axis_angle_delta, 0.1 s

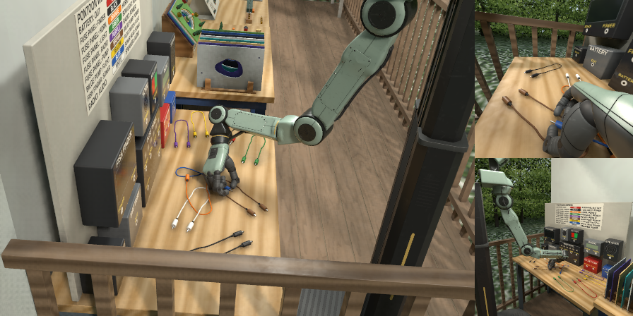R 452 27 0, -47 14 -87, 29 96 0, 11, tips 22 35 128, 24 77 130, 8 52 90, -14 48 80. Base. Camera 130 1264 964, 20 -82 -54, -96 -28 6

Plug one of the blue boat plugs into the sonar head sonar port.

position: 0.8 0.0 -0.1; rotation: -0.75 -0.25 -0.61 0.2; gripper: 1.2; thumb: 0.0 -0.1 0.1; index: -0.1 0.1 0.1; middle: 0.0 0.0 0.0; ring: 0.0 0.0 0.0
